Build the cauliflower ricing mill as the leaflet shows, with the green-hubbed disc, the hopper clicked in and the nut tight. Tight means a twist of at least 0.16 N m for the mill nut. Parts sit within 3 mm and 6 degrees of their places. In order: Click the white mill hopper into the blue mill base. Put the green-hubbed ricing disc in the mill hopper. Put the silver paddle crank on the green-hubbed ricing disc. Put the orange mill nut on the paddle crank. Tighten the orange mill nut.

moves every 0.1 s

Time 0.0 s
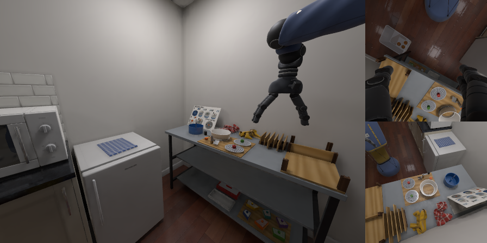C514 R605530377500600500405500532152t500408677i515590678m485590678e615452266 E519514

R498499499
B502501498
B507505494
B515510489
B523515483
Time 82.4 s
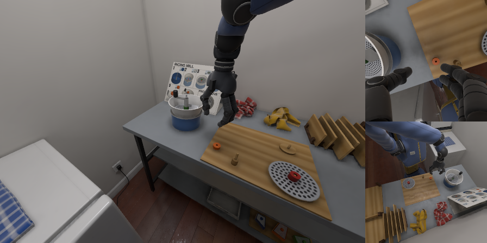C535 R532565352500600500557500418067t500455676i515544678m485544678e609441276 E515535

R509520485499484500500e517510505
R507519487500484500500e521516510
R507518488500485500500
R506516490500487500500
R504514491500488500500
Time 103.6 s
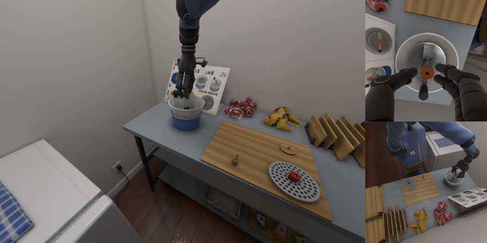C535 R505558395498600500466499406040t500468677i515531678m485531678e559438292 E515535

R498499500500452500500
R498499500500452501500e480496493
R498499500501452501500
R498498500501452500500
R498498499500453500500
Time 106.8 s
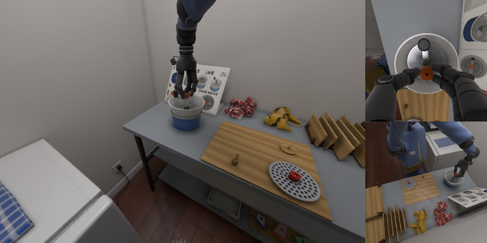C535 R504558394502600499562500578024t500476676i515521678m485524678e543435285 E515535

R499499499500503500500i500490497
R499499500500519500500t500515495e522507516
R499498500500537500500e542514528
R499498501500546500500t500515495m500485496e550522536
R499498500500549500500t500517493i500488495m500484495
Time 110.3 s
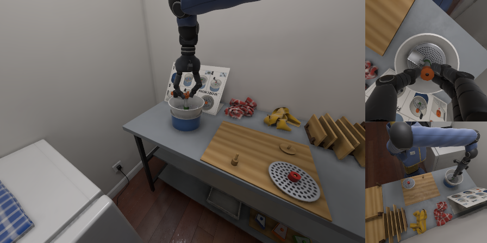C535 R505559394499600502400499504022t500478676i515520677m485524678e585464316 E515535

R498500499500544500500e495499500
R498500500500544500500e494497499
R499500500500545500500e495500501
R498500500500545499500e493498500
R498500500500546500500e495500501
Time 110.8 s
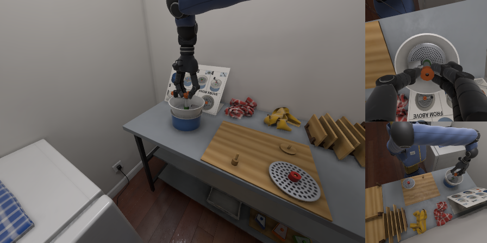C535 R505559393501600501434500575022t500478676i515520677m485524678e583462315 E515535

R499500500500545500500
R499500500500546500500e497503503
R499500500500539500500e495498500
R499500499500522499500
hold
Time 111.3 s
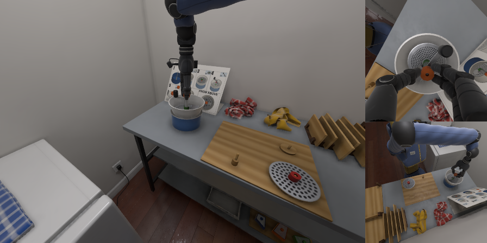C535 R504559394502600500497500600022t500478676i515520677m485524678e581461315 E515535

hold
R500499499t500517494i500488496m500484495e499498499
Rt500507497i500495498m500493498e497495496
R500497499t500499500i500501500m500501500e495493494
R500495498500497500500t500498500i500502500m500502500e494491492
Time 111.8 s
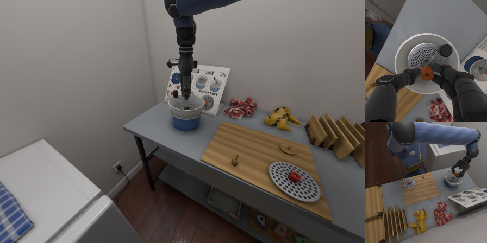C535 R504559393502600500498500600024t500477676i515521678m485524678e580459314 E515535

R500495498500481500500t500497500i500503500m500503500
R501496498500464500500t500497500i500503500m500503500e494488489
R500498499500456500500t500494500i500506500m500505500
R500499499500456500500i500506500m500503500
R500500499501456500500
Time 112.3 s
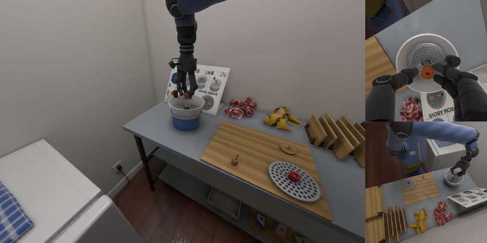C535 R504558393502600501450500586034t500471677i515527678m485529679e577453308 E515535

R500499500501454500500i500502500
R500499499500454500500
R499499500500454500500
R500499500500455500500e492490490
R500499501500455500500
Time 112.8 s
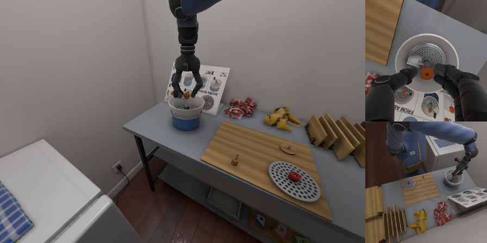C535 R505558394500600502401500513038t500469677i515530678m485530679e574448303 E515535

R499498500500454500500e488489489
R499499500500455500500
R499498501500455500500
R499499501500455500500e486492490
R498498501501455501500
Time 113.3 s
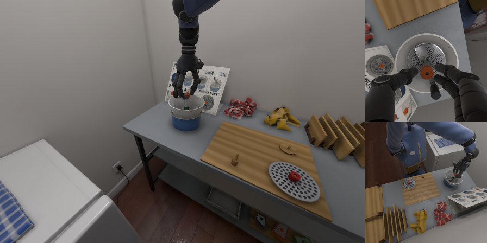C535 R505558395499600501424500435038t500469677i515530678m485530679e566442296 E515535

R498499500500455501500
R498498501500454500500e482493491
R498499501501454500500
R498499500501455500500
R499499500500455500500e480495492
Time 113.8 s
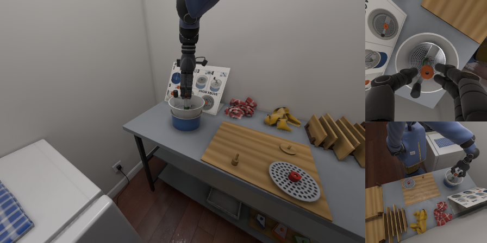C535 R505558395498600500489500401038t500469677i515530678m485530679e558438291 E515535

R498499500500454500500
R497498500500455500500
R498499499500454501500
R498499499500454501500
R498499499500455500500
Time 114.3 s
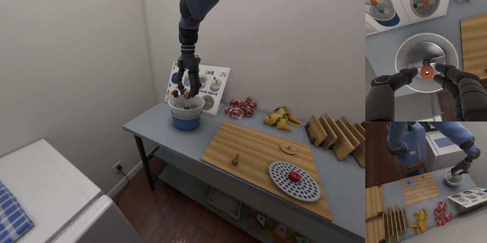C535 R504558395499600498573499432038t500469677i515530678m485530679e546435286 E515535

R498499499501455500500e490500500
R498498498500454500500e499501502
R499499498500455500500e500502503
R498499498500454500500e497502502
R498499498500454500500e498501501
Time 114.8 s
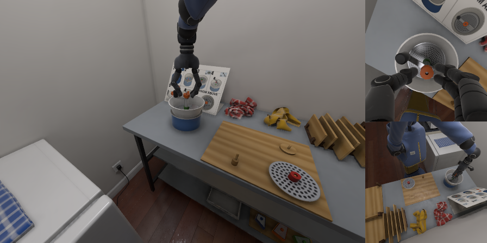C535 R504558395501600498600499508038t500469677i515530678m485530679e543435285 E515535

R499499498500455500500e498501502
R499499499500455500500e498501502
R499499499500454500500e498501501
R499499498500456500500e499501501
R500500498500471500500e502502503
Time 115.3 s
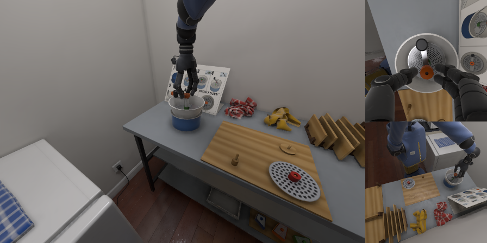C535 R504558394502600499561500579038t500469677i515530678m485530679e542434284 E515535

R499501499500489500500
R499502499e504503506
hold
hold
hold
Rt500503500i500497500m500496500
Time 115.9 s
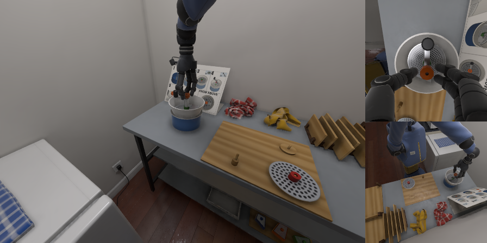C535 R504559394502600499554500584038t500469677i515530678m485530679e543435285 E515535

Rt500505500i500495500m500494500
hold
Rt500505500i500495500m500494500
Rt500505500i500495500m500494499
Rt500505500i500495500m500499499
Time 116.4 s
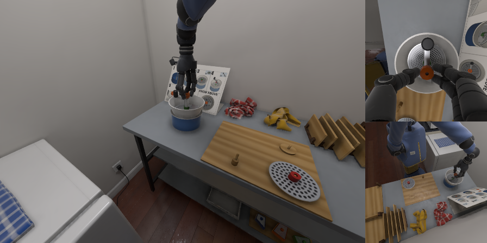C535 R504559394502600499554500584026t500475677i515523678m485524679e543435285 E515535

Rt500499500i500495500
Rt500507498i500495499m500493498
Rt500513495i500491496m500487496
Rt500516494i500489496m500486496
Rt500516494i500489496m500486496
R499498499500502500500m500487496
R499499500500517500500e520507514
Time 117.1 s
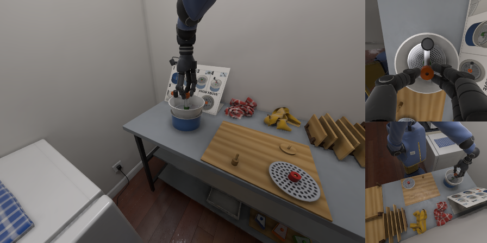C535 R504559394502600499555500584023t500477676i515521678m485523678e543435285 E515535

R498499501500535500500e541514527
R499499501500546500500t500515494i500489496m500486496e551522536
R499499501500548500500t500518493i500487495m500484495e542523533
R500499501500548500500t500520492i500486495m500483494
R499499500500549499500t500521491i500486495m500483494
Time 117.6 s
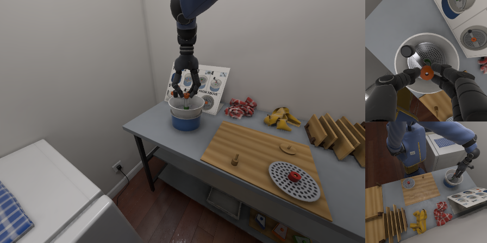C535 R504559395500600498597500523022t500477676i515521677m485522678e564443298 E515535

R500499500500548499500
R500499500500548500500
R501499500500548500500
R501499500499548500500
R500499500499548500500
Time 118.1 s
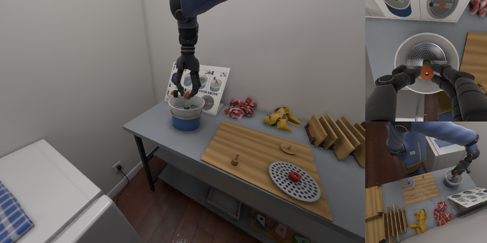C535 R504559395499600498580500440022t500477676i515520677m485522678e574451306 E515535

R500499500500545499500
R500499499500530499500
hold
hold
hold
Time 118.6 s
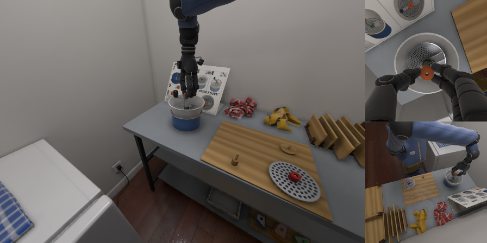C535 R505559395498600498546499411022t500477676i515520677m485522678e578455310 E515535

R499499499500517500500
R499499499500534500500e508510508
R500499498500540500500
R499499498500541499500e504506505
R499499498500542500500e502503503
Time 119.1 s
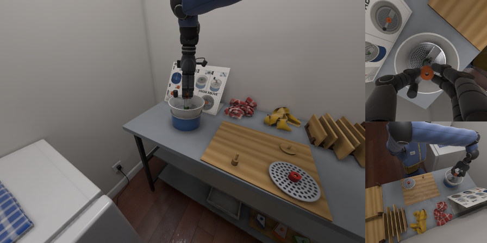C535 R505559395498600499494499400022t500477676i515521677m485522678e582458312 E515535

R499499498500542499500e502503503
R499500498500542500500e500501501
R499500498500542500500
R499499497500541500500e498500500
R499500498500541500500e497500500
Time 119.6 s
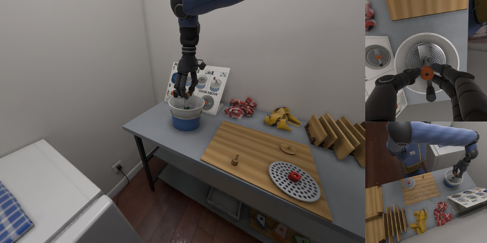C535 R505559395498600501427499432022t500477676i515521677m485522678e583459312 E515535

R498500498500542499500e497500501
R499500498500539500500e497500501
R499500498500525500500
hold
hold
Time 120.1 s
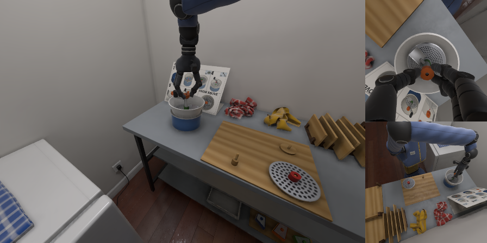C535 R505559394499600502402499478022t500477676i515521677m485522678e583458311 E515535

hold
R499499499500519500500
R499499499500539500500e502511510
R498499499500547499500
R498499499500547499500
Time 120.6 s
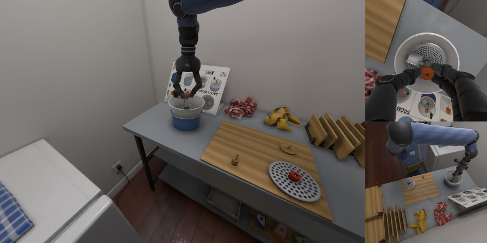C535 R505559394500600502403499522022t500478676i515521677m485522678e584461314 E515535

R498499499500547500500e497504506
R498499499500546500500e494499502
R497499499500545500500e491497500
R497499500500545500500e493499501
R497499500500546500500
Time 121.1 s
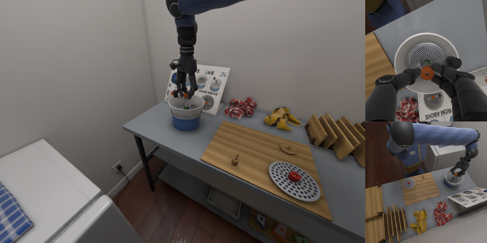C535 R504559394501600502452499588022t500477676i515521677m485522678e582461315 E515535

R497499500500545500500e495503504
R498499500500532500500e492497498
R498499499500514500500
hold
hold
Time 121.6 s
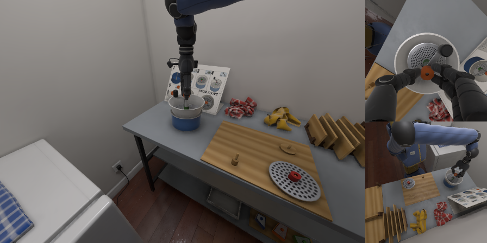C535 R504559394502600501496499600022t500477676i515521677m485522678e581461315 E515535

hold
hold
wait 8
R498498499t500515494i500489496m500487496e495497499
R498497499t500505499i500496499m500495499e492493496
R498496499t500499500i500501500m500501500
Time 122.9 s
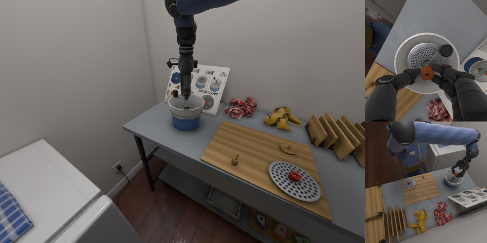C535 R504559393502600500495500600022t500477676i515521677m485523678e580459314 E515535

R498495499500497500500t500498500i500502500m500502500e493492495
R498496499500481500500t500497500i500503500m500503500
R498497499500464500500t500497500i500504500m500504500e491487490
R500499499500457500500t500494500i500506500m500505500
R500499499500456500500e497494494
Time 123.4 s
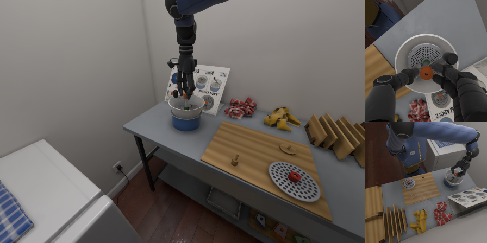C535 R504558394501600501455500589032t500472676i515526678m485528678e576454309 E515535

R500499500501455500500t500497500i500504500
R501499500501454500500
R500499499500455500500e492489489
R499499499500454500500
R499498500500454500500
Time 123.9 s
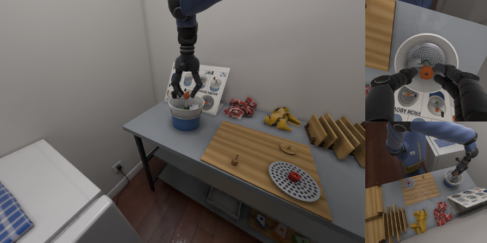C535 R504558394500600502403500526039t500469676i515529678m485530679e574448304 E515535

R500499500500455500500e489490489
R500499500500455500500
R499499501501454500500
R499499501501454500500e487491490
R500499500500454500500
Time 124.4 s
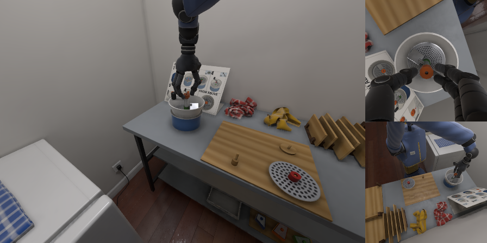C535 R505558395499600501416500446039t500469676i515529678m485530678e567443297 E515535

R499498500500455500500
R499499501500454500500e483492491
R499499500500454500500
R498499499500454500500
R498499500501454501500
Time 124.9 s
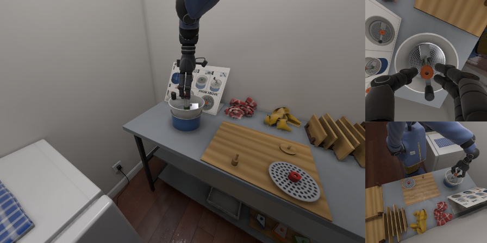C535 R505558395499600499485499401039t500469676i515529678m485530678e558438292 E515535

R498499500501454501500e481496492
R498498500500454500500
R497498499500455500500
R497498499500455500500
R499499499500454501500
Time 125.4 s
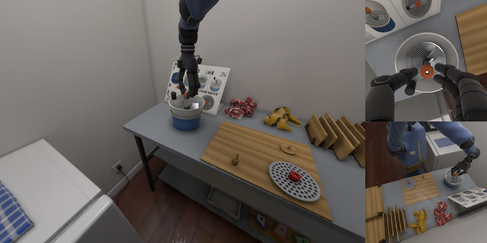C535 R504558395499600498557499418039t500469676i515529678m485530678e547435287 E515535

R499499499500454501500e489499499
R498498498500454500500e496500501
R498498498501455500500e498501502
R498499499500455500500e498502502
R498499499500454500500e497502503
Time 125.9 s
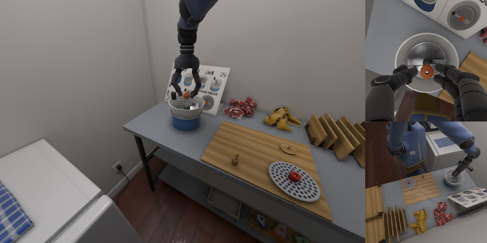C535 R504558395500600498600500496039t500469676i515529678m485530678e543435285 E515535

R498500499500454500500e498502503
R499500498500454500500e498501502
R499499498500454500500e498501501
R499499498500454500500e498501501
R499499498500456500500e499501501
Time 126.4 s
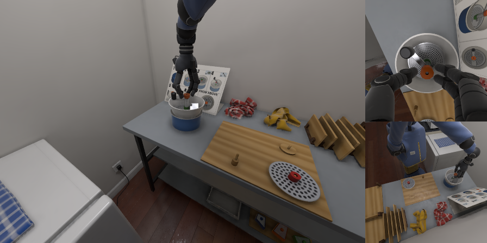C535 R504558394502600499570500571039t500469676i515529678m485530678e542435285 E515535

R499500498500471500500e502502503
R499502498500488500500
Re504503506
hold
hold
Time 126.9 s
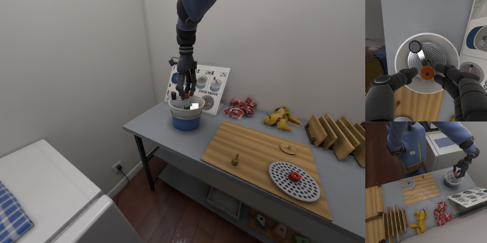C535 R504559394502600499549500587039t500469676i515529678m485530678e543435285 E515535

R499499499
Rt500503500i500497500m500496500
Rt500505500i500496500m500494500
Ri500496500
Rt500505500i500496500m500494499
Rt500505500i500496500m500499499
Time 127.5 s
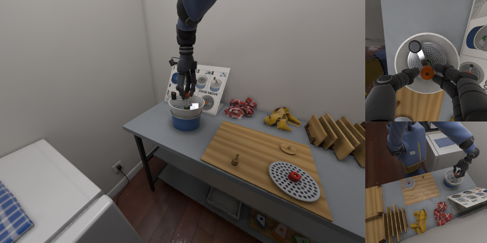C535 R504559394502600499549500587029t500474676i515525678m485525678e543435285 E515535

Rt500505500i500496500
Rt500499500i500496500
Rt500503499i500498500m500497500
Rt500511496i500492498m500490498
Rt500519492i500487495m500485495
Rt500521491i500485494m500484494
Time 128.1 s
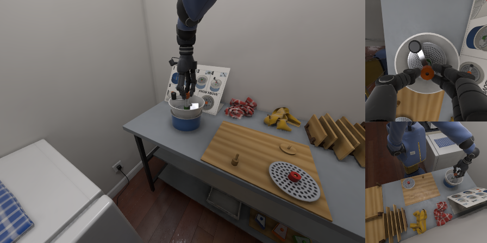C535 R504559394502600499549500587023t500477676i515522678m485523678e543435285 E515535

R499499499500502500500t500521491i500484494m500483494
R498499500500518500500i500485495e520506513
R498499500500536500500t500520492e541514526
R499499500500545500500e551522535
R499498500500548500500e543523533
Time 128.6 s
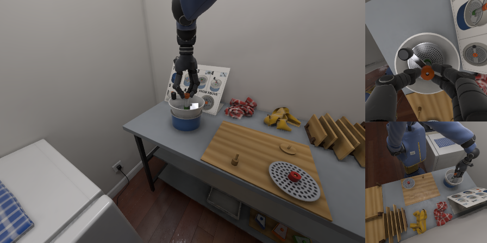C535 R503559394501600499585500552022t500478676i515522677m485523678e557439293 E515535

R499498500500549500500
R498498500500548499500
R498499500499548499500
R499499500499548500500
R499499500500547500500
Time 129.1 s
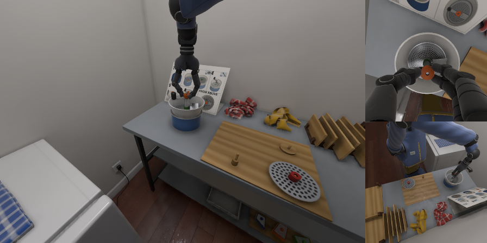C535 R504559395499600498595500468022t500478676i515522678m485523678e570447303 E515535

R500499500500548500500
R500498499500548500500
R500499499500545500500
R500499499500530500500
hold
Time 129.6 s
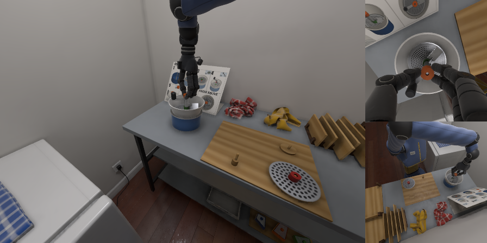C535 R504559395498600499551500414022t500478676i515521678m485523677e578455309 E515535

hold
hold
R499498499499516500500
R499498498499534500500e505510509
R499498498500541500500
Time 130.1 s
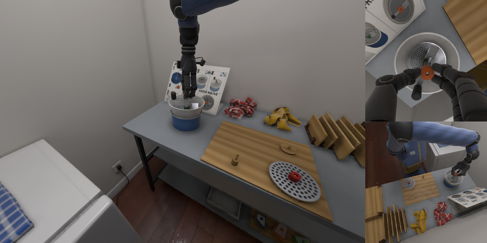C535 R504559395498600499529499404022t500478676i515521678m485523677e580457311 E515535

R499498498500542499500e504506506
R499499498500542500500e501503503
R498499498500541500500e501503503
R499499498500541500500e500501501
R498499498500542500500
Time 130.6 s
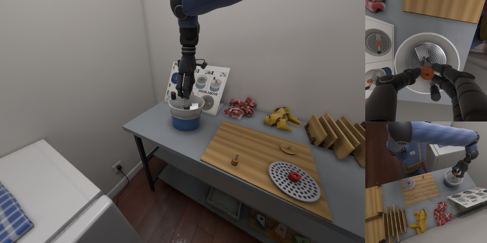C535 R505559395498600501448500414022t500478676i515521678m485522677e582458312 E515535

R498499497500542500500e498500500
R498499498500542500500e498500500
R498499497500542500500e497501501
R498500498500539500500e498500501
R498500498500524500500
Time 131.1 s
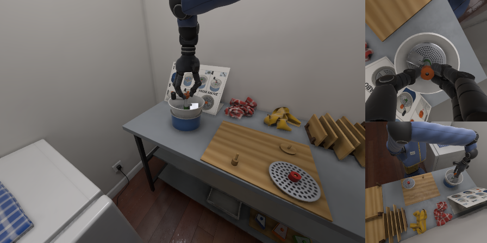C535 R505559394499600502406500466022t500478676i515521677m485522677e582458311 E515535

R498500498500509500500
R498500499
hold
R498500499500502500500
R498500498500516500500e500505504
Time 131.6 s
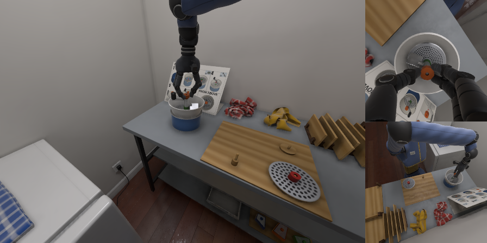C535 R505559394499600502403500478022t500478676i515521677m485522677e582458312 E515535

R497500498500531500500e496500501
R497500498500539500500e497501502
R497500498500540500500e496500502
R498500498500541500500e497501502
R498499498500541500500e495499500
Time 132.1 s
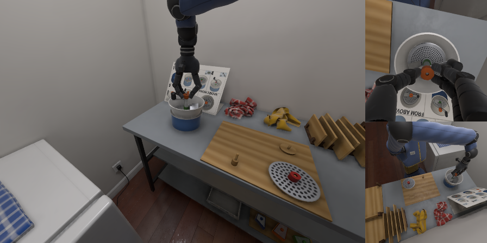C535 R505559394501600502412500547021t500478676i515521677m485522677e581457311 E515535

R498499499500541500500e496500501
R498500499500541500500e497503503
R498500499500541500500e495501501
R497499499500540500500e497503504
R497499500500541500500e501508508
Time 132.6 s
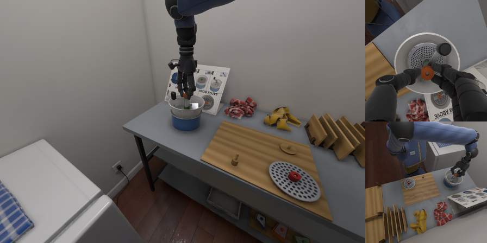C535 R504559394502600501467500594022t500478676i515521677m485522677e579457312 E515535

R498500500500539500500e498503504
R498499499500524500500e495498499
R498499499500509500500
hold
hold
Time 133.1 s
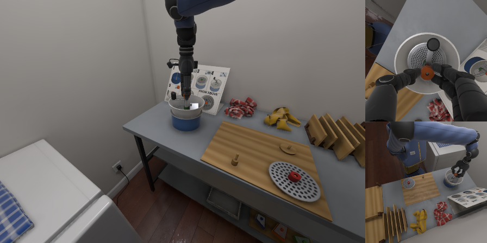C535 R504559393502600500496500600021t500478676i515521678m485522677e578457312 E515535

hold
Ri500485494m500486495
hold
R498500499
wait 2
R498499499t500510497i500492498m500492498
R497498499t500499500i500499500m500499500
R497494500t500498500i500501500m500501500
R497491500500497500500t500497500i500503500m500503500
R498492499500481500500t500497500i500504500m500504500e493492493
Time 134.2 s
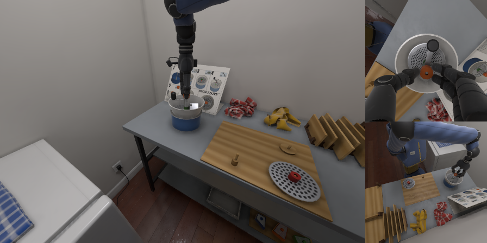C535 R503557394502600500491500600028t500474676i515523678m485525678e577456311 E515535

R499496499500464500500t500495500i500506500m500505500
R500498499500455500500i500505500
R501499500500454500500i500504500e493488488
R501499500501454500500
R500498499501454500500t500499500e492487487
